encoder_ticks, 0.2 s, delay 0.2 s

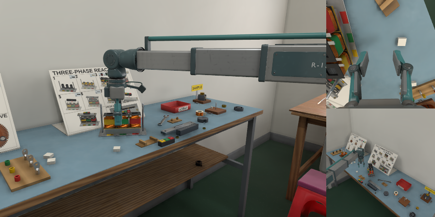R joints -21 89 171 174 0 -89 -33, 800 292 101, 0 0 -100, -81 59 0, 50. Torso joints 655. Base. Camera 43 772 384, 70 -66 -26, -68 -73 1
1805,3059,171,174,2046,1038,1675,50,655,0,0,2048

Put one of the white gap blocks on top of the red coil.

1761,3017,158,160,2045,1081,1731,50,655,0,0,2048
